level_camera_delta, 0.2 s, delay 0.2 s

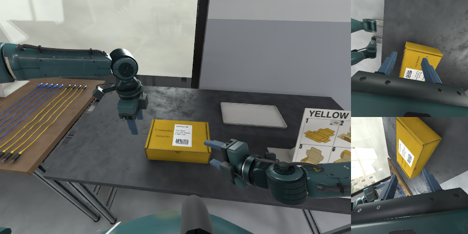R 112 413 279, -50 53 68, 31 85 -43, 60. L -129 377 372, 0 100 1, 8 -1 100, 60. Base. Head 6 43. Camera 577, 0 68 73, 100 0 0

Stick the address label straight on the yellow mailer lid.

done
